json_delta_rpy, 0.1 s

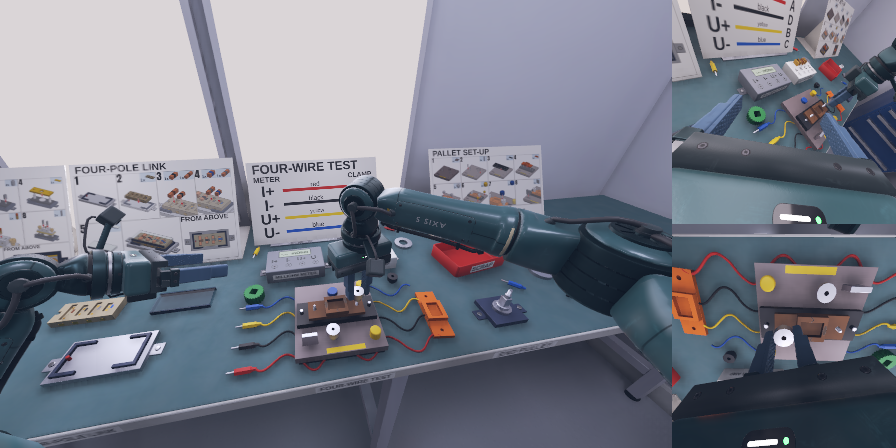R 470 30 89, 0 -1 -100, -55 84 -1, 25. L 415 312 165, 72 -56 -40, -48 -83 28, 110. Base. Camera 118 15 458, 85 14 -51, 17 -99 0

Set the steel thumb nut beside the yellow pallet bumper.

{"right": {"position": {"x": -12.8, "y": -1.3, "z": 1.1}, "grip": 0.00}}
